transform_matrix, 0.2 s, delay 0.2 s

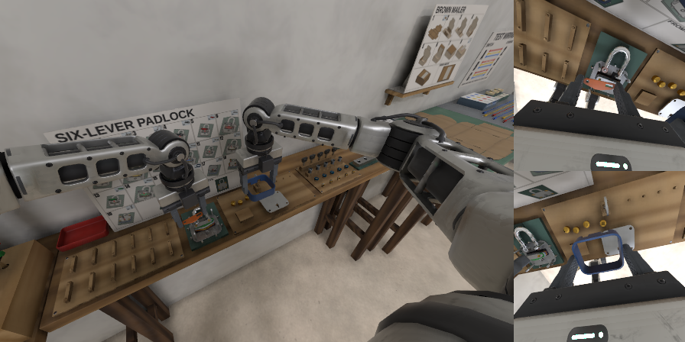R 482 -213 102, -1 0 -100, 6 -100 0, 80. L 475 -14 72, 0 0 -100, 22 -98 0, 55. Base. Camera 117 -36 488, 70 -32 -64, -42 -91 0
right matrix: 0.998 0.057 -0.005 0.482 0.057 -0.998 -0.002 -0.213 -0.005 0.002 -1.000 0.102; gripper: 0.080
left matrix: 0.976 0.220 -0.004 0.475 0.220 -0.976 0.002 -0.014 -0.004 -0.003 -1.000 0.072; gripper: 0.055
base: 0.000 0.000 0.000

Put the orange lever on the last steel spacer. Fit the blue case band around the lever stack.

right matrix: 0.998 0.057 -0.004 0.482 0.057 -0.998 0.001 -0.208 -0.004 -0.002 -1.000 0.085; gripper: 0.073
left matrix: 0.998 0.067 0.003 0.472 0.067 -0.998 0.000 -0.037 0.003 0.000 -1.000 0.064; gripper: 0.050
